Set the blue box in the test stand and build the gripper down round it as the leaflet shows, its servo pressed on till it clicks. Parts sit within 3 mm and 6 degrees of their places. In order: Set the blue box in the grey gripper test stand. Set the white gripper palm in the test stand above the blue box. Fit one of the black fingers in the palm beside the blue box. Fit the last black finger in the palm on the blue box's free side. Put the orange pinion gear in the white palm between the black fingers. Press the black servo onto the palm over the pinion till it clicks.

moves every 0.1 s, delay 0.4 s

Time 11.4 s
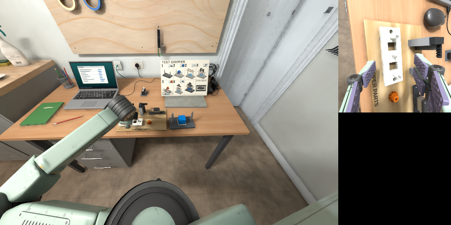C544 R445617356477582552505448585067e404587255

R494510512478500490500
R493513516470500486500
R493516516468500485500
R496519514472500487500e512481545
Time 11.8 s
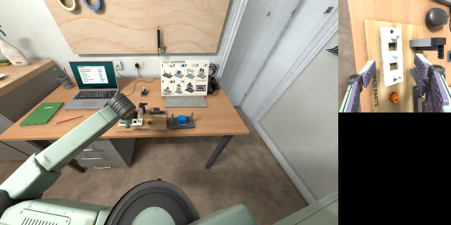C544 R445618357478585548504452587067e404587257

R497520508484500493500e508486526
R498518503495500498478e503496509
R499513500
R499506500
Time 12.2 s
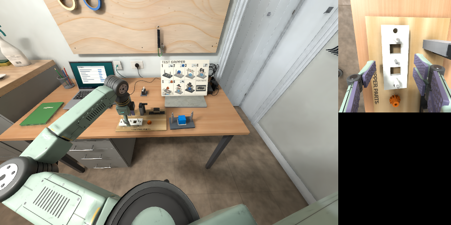C544 R442626363498600505499495600067e408580278

hold
hold
hold
hold
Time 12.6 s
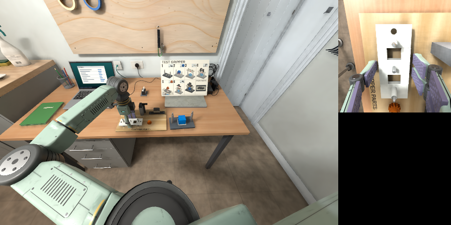C544 R442630364500600500499500600055e409579280

hold
R500490500500500500490
R503480500
R519472501500499500500
R538471501e508474516
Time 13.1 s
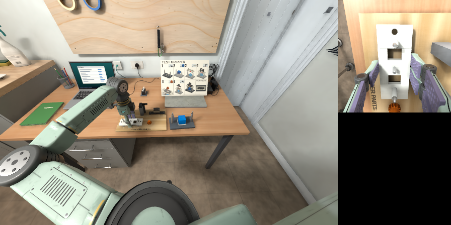C544 R442631364500600500499500600051e409579280

R553472502499499500500e512467522
R560474502500498500500
R562476502
R564476502500498499500
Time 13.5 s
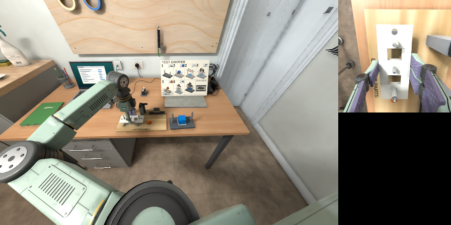C544 R447622364500600501498499600051e409576281

R564475502
R561477502
R561477502500499499500
R563476502500498499500e535484534
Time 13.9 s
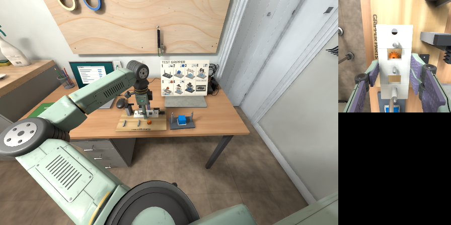C544 R471612365499600501496499600051e415565292

R563479502500498500500e538485533
R559485502500498500500e538488530
R543505502
R525523501
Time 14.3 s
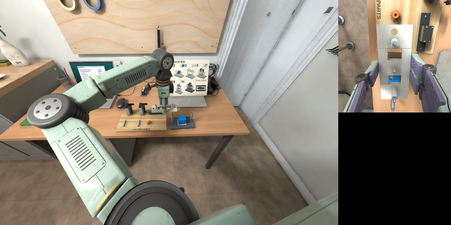C544 R496602365500600500494500600051e427557305

R510531500
R503525500
R500514500500500499500
hold
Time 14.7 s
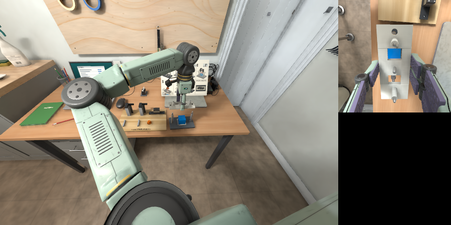C544 R517600366499600500492500600051e442552318

hold
hold
hold
R500501499
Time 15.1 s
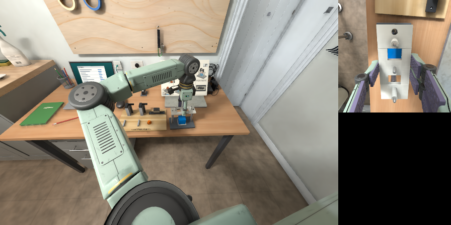C544 R519609366500600500491500600051e442556319

R500503498
R500504498
R500505499500500499500
R500505500
R499505500
R500505500
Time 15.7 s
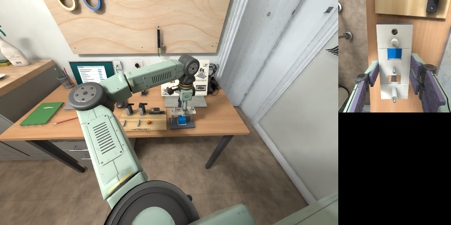C544 R519609365500600500491500600051e442557319

R500505500
R500505500
R500505500
R500505500
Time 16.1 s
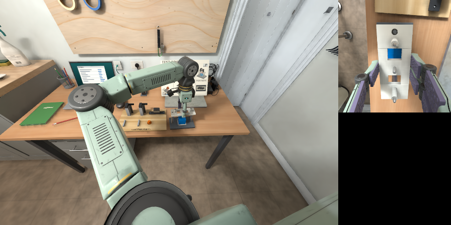C544 R519611365501600500492500600051e441558319

R500504500
R500503500
R500501500
hold
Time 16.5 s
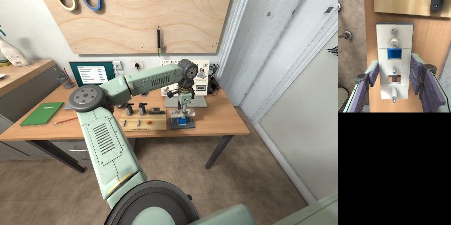C544 R519613365501600500491500600051e441559319

hold
R500500500500500500513
hold
R500499500
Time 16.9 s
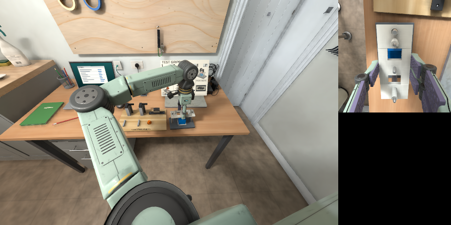C544 R519614365500600500492500600051e441559319

R500497500
R500489500
R498481500501500500486
R489472502504501501500e494489492
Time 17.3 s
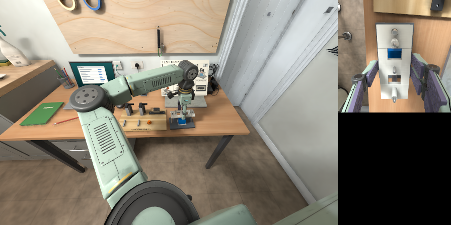C544 R519614365500600500492500600064e441559319

R476467504507501502500
R458477508511501503500
R444492510515502505500
R435500512517502506500
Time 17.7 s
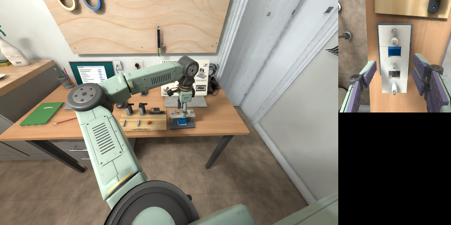C544 R517607365500600502492498600060e440556318

R435500511518502506500
R437500511517502505500e464511453
R436500511517502506500
R440500511516502506500
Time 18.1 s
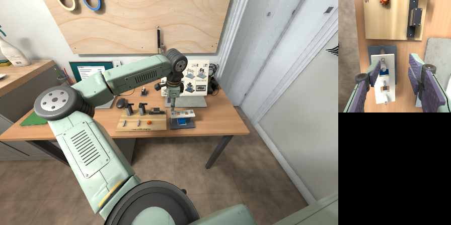C544 R500602369495598519495481598050e431553309

R444500510516501506500
R456500507512501504500
R472500504508501503500
R485500503
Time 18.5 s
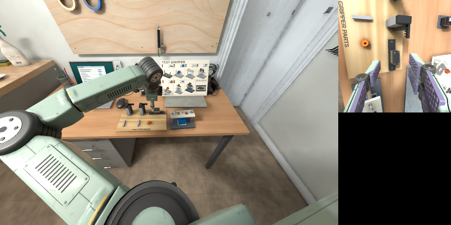C544 R471601374489589544500456590050e414558285

hold
hold
hold
hold
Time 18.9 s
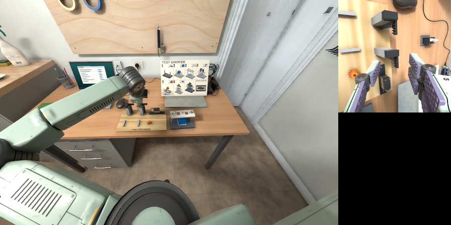C544 R458601376486582555503445583050e409561275

R500503503494500499500
R498506507487499497500
R496510513477499494500
R495513515469500491500
R496515516467500490500
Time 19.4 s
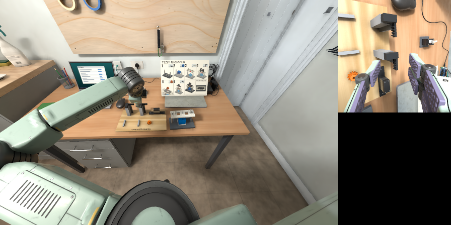C544 R458601377485582555503445583050e409562274

R497517515470500491500
R498519509482500495500
R499519503493499499477
R499513500499499501500
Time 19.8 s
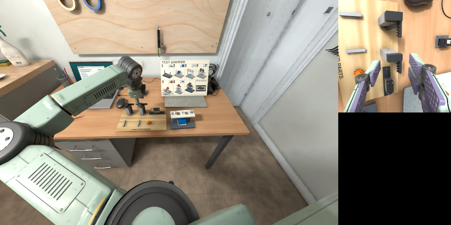C544 R456605381492595529500471596050e414560287

R500505500
hold
hold
R499491500
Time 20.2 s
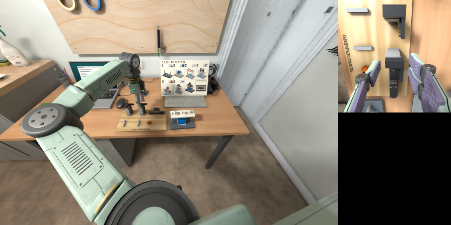C544 R455613385500600500498500600048e422562301

R499481500
R500468500500500500490
R500461500
R501455500e508482502
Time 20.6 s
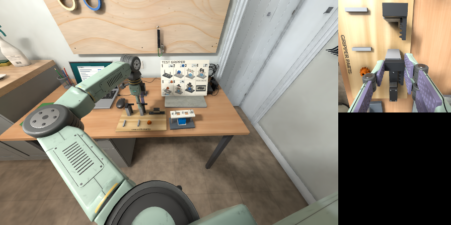C544 R456614385500600500498500600034e422563301

R504454498
R515458494
R529462490500499500500
R545474486
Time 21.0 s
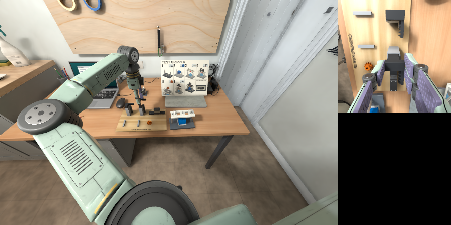C544 R455603385500600500498500600033e424557301

R554486482500498500500
R558492481
R560493480499498499500
R561492479499498499500
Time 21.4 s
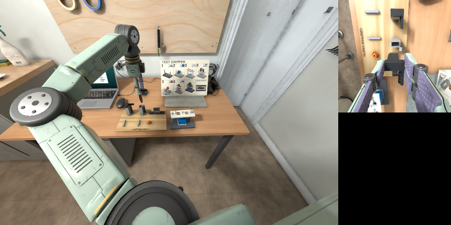C544 R461585383500600501498499600033e428549302

R559494480500497499500
R557499481e519493515
R551506483499498499500e518498515
R535519489e510505512
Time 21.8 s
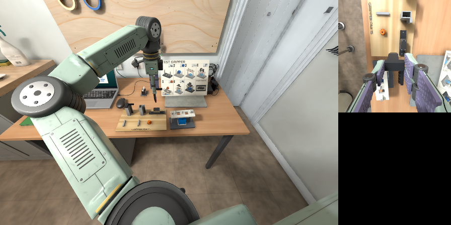C544 R484580375499600501495499600033e432543305

R519529494e502510508
R507530498e496512504
R501524500e495511502
R499513500e497507501
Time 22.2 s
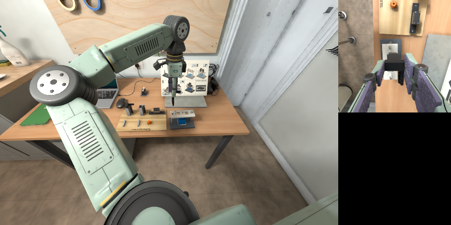C544 R507580367499600501492499600033e440540310

hold
R500500500
hold
R500500501
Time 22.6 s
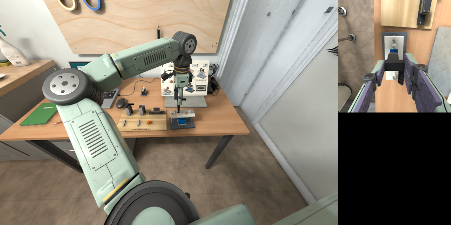C544 R512591365500600500492500600033e440544313

R499505501
R499510501500499500500
R500515501
R500517501
R500517500
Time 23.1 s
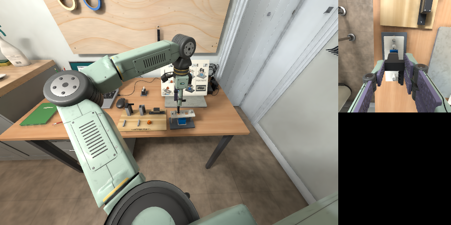C544 R512592365500600500492500600033e440545313

R500518500
R500518500
R500518500
R500517500
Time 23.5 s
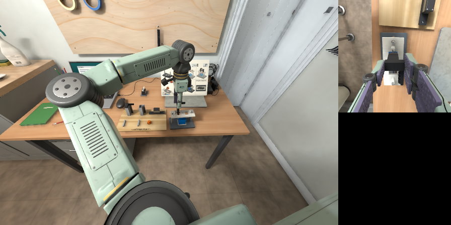C544 R512598366500600500491500600033e439548313

R500516500
R500513500
R500510500
hold
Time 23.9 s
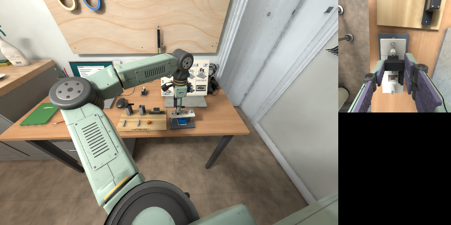C544 R512605366500600500491500600033e438551314

R500502500
hold
hold
R500500500500500500512
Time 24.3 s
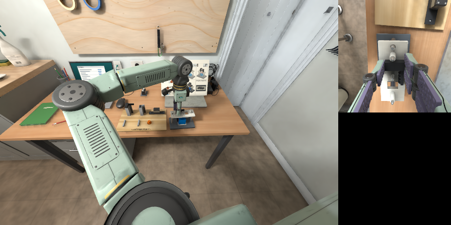C544 R512610366500600500491500600033e438552314

R500499500
hold
R500497500
R500490500
R497482501501500500505
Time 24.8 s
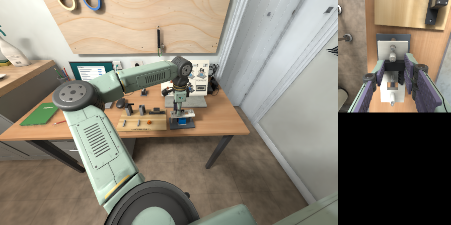C544 R512610366500600500491500600035e438552314

R485476502504501502500e493491490
R470476504506501503500
R454485506509501504500
R442495509512502506500
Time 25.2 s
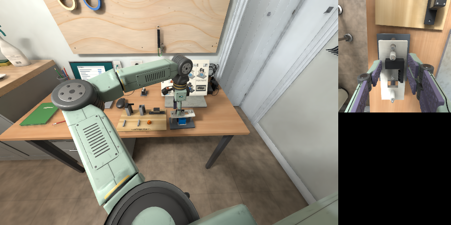C544 R512608366500600500491500600046e438551314

R437501509513502507500
R438501509513502507500
R437501508514502507500
R437501508514502507500
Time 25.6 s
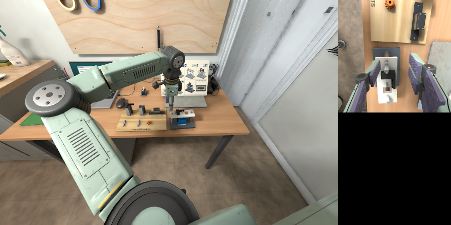C544 R495600368495599513493487599050e429548303

R436501509514502507500e475513457
R438501509513502506500
R440501508512501506500
R446501507511501506500
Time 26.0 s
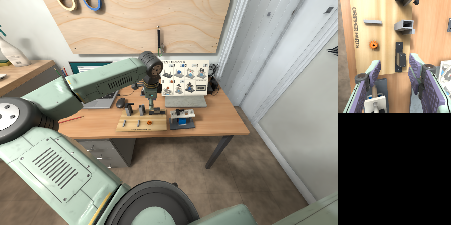C544 R472601372487595530497470595050e420548290

R459500506509501505500
R473500504506501504500
R487500502503500502500
hold
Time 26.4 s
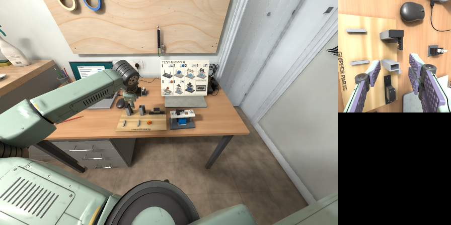C544 R448601375481587546503453588050e410554273

hold
hold
R500500500
hold
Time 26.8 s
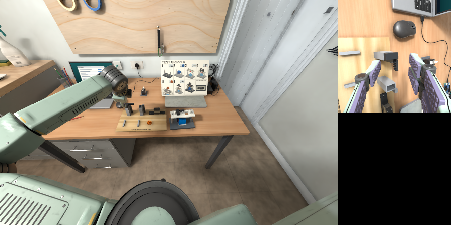C544 R438601377478582553505447585050e407557266

R498503503495500498500
R497506506488500495500
R495510512478500490500
R493513515470500487500
R493516516468500486500
R495518513472500488500
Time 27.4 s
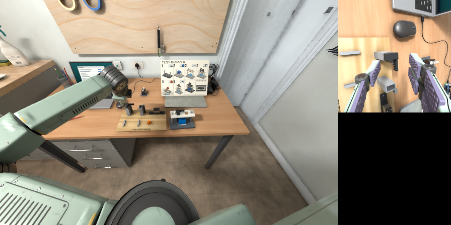C544 R437601377478583551505449586050e408557267

R497519508482500492500
R498518503493499498477
R499513500
R499506500501500501500
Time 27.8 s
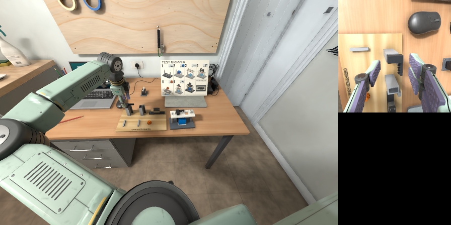C544 R435607382493598516500484599050e414557286

hold
hold
R500500500
hold
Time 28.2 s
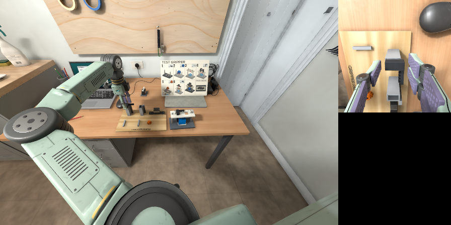C544 R434614384500600499499501600045e419561296

hold
R500500500500500500490
hold
hold
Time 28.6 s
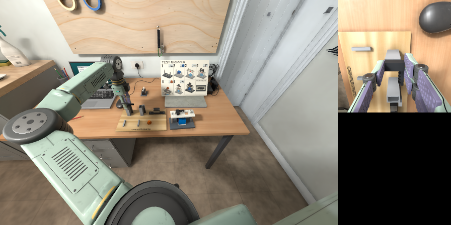C544 R434614384500600500499500600033e418561296

R500491500
R500480500
R500466500
R500459500
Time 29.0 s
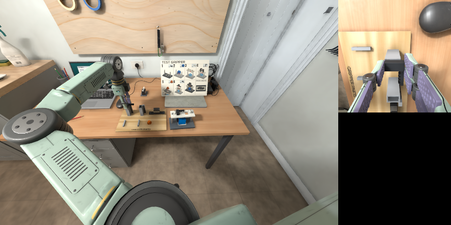C544 R434614384500600500499500600033e418561296

R500454500
R503453500500502500500
R512457498500511500500
R523463495499522500500
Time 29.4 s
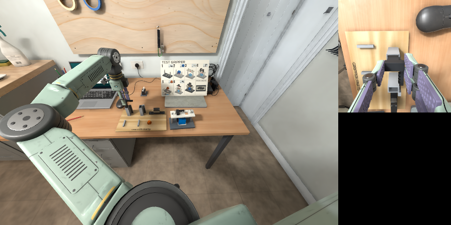C544 R434602384500600501499499600033e420555296

R534477493499532500500
R540490492499538500500e503501504
R542499492500541500500
R541501492500541499500
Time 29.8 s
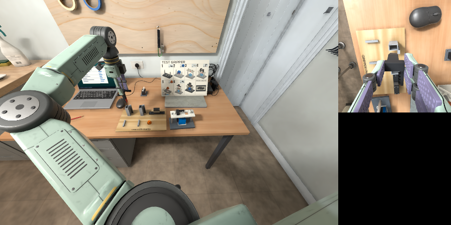C544 R437586384500600501509499600033e423548297

R541502491499540499500
R542502491499540500500
R543502492500540500500
R541501492500539499500
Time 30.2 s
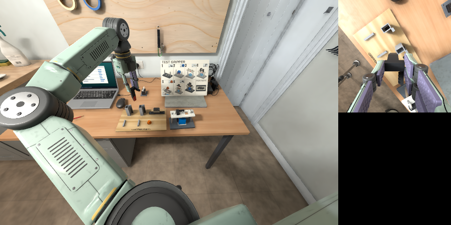C544 R453582381499600501559500581033e425547298

R542501491499541499500e509498510
R541501491499540500500e511493509
R542501492500540500500
R542501492500540499500
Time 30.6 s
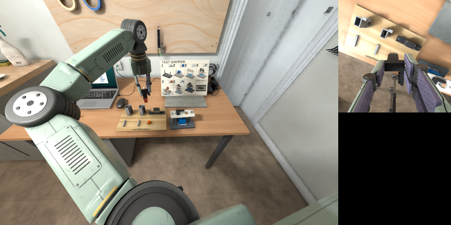C544 R472582376500600500596500529033e428549303

R542501492500540499500
R542501491500541499500
R542501491500540500500e517501516
R541501492500540500500e519493513
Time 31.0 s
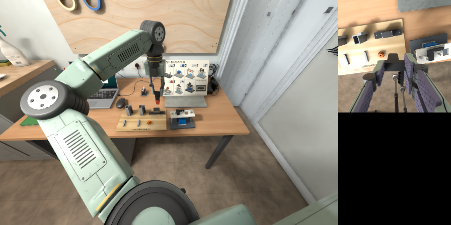C544 R487583373500600500598500480033e431547306

R542501492500540500500e520495514
R542502492500540499500e521502517
R539507492500538499500
R535513493500535499500
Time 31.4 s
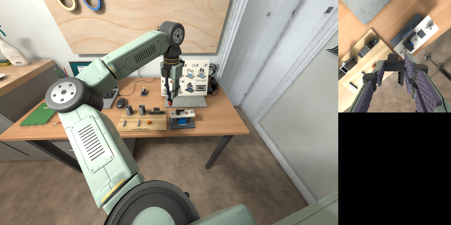C544 R504583369500600500571500430033e437549313

R523518495500522499500
R511519498500510500500
R502513499
hold
